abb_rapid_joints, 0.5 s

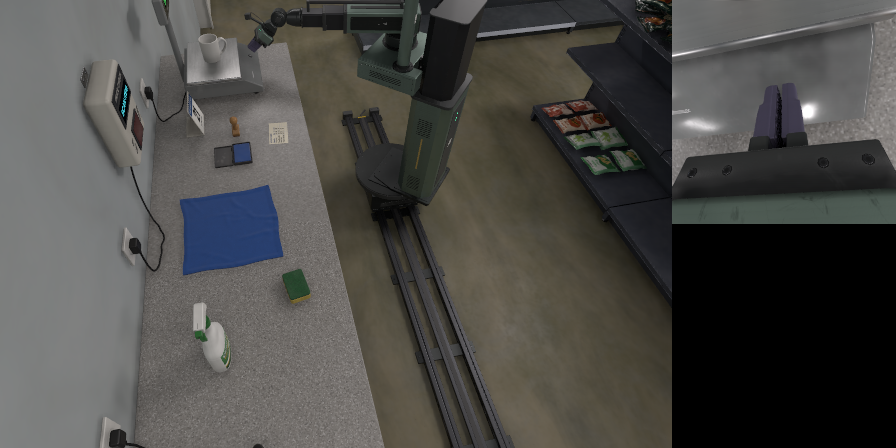R joints -30 70 70 13 -44 -17, 616 362 1016, 54 49 -68, 67 -74 0, 3. Torso joints 671. Base. Camera -656 1751 2131, 31 -52 -80, -86 -51 0
MoveAbsJ [-30.2,70.4,70.4,12.5,-44.3,-17.3], vmax, fine, tool0;
g_MoveTo 2.7;
Set_torso [671.2];
Set_base [0.0,0.0,0.0];

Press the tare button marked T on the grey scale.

MoveAbsJ [-30.4,83.5,83.6,9.8,-50.6,-15.4], vmax, fine, tool0;
g_MoveTo 6.3;
Set_torso [670.2];
Set_base [-0.2,0.2,0.0];
